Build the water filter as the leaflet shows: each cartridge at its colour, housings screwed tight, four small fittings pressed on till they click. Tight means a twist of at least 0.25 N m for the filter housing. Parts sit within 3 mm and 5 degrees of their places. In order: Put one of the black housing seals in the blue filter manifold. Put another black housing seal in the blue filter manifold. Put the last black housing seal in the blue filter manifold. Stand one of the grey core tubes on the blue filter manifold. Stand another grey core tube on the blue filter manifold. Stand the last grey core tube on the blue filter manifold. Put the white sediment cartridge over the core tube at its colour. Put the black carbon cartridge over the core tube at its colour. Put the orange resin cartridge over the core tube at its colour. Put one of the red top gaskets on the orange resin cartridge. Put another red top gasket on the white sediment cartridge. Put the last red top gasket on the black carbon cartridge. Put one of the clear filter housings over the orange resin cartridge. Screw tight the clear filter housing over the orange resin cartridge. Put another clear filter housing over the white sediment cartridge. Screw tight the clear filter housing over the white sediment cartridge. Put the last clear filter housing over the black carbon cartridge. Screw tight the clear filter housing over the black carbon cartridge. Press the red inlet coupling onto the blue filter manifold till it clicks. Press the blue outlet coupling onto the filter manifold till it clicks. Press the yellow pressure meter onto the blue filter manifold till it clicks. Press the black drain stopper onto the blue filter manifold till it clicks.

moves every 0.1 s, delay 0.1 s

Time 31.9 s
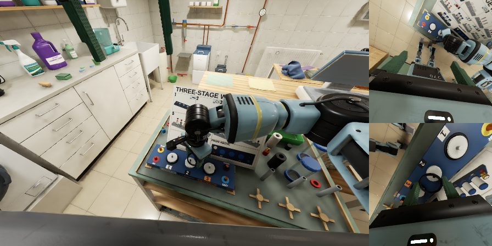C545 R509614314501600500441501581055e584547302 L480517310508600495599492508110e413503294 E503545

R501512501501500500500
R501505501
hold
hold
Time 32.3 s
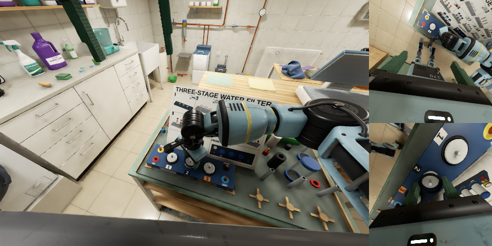C545 R508620315500600500441500581055e582550303 L480517310508600495599492508110e413503294 E503545

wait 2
R499501499
R498502499
R498503499
R498504499
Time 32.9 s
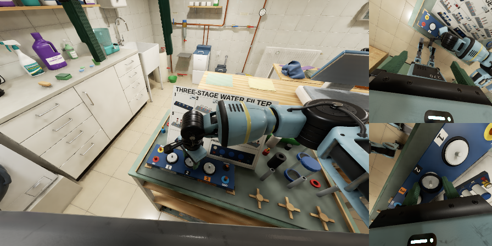C545 R507620315500600500441500581055e582550303 L480517310508600495599492508110e413503294 E503545

R498505499
R499505500
R500504500
R500504500
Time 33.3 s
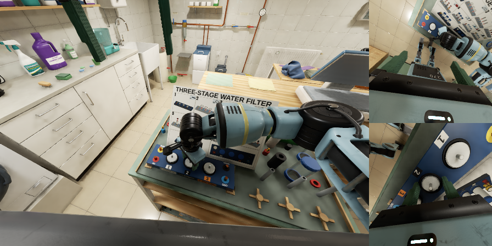C545 R507622315500600500441500581055e581552303 L480517310508600495599492508110e413503294 E503545

R500505500
R500506500
R500505500
hold
